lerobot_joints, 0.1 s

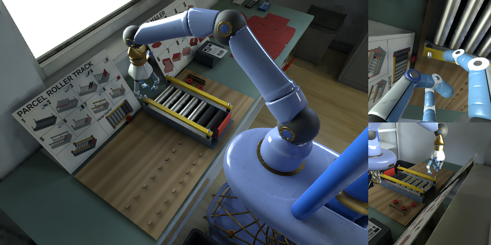R joints 15 53 33 68 -29 67 -147, 641 28 151, 0 -1 -100, -97 24 0, 48, tips 0 28 103, 29 17 147, -29 17 146. Torso joints 520. Base. Camera 78 549 900, 35 -50 -79, -82 -57 0
{"j1.pos": 14.7, "j2.pos": 52.8, "j3.pos": 33.4, "j4.pos": 67.9, "j5.pos": -29.0, "j6.pos": 67.5, "j7.pos": -146.7, "grip.pos": 33, "thumb_x.pos": 0.0, "thumb_y.pos": 27.8, "thumb_z.pos": 102.6, "index_x.pos": 29.3, "index_y.pos": 16.8, "index_z.pos": 146.6, "middle_x.pos": -29.1, "middle_y.pos": 17.0, "middle_z.pos": 146.5, "t1.pos": 519.6, "forward.pos": 0.0, "left.pos": 0.0, "turn_left.pos": 0.0}

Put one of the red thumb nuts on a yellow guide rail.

{"j1.pos": 13.8, "j2.pos": 53.4, "j3.pos": 33.3, "j4.pos": 66.3, "j5.pos": -29.0, "j6.pos": 68.4, "j7.pos": -146.6, "grip.pos": 34, "thumb_x.pos": 0.0, "thumb_y.pos": 27.9, "thumb_z.pos": 99.8, "index_x.pos": 29.3, "index_y.pos": 16.6, "index_z.pos": 146.5, "middle_x.pos": -29.1, "middle_y.pos": 17.2, "middle_z.pos": 146.4, "t1.pos": 519.6, "forward.pos": 0.0, "left.pos": 0.0, "turn_left.pos": 0.0}
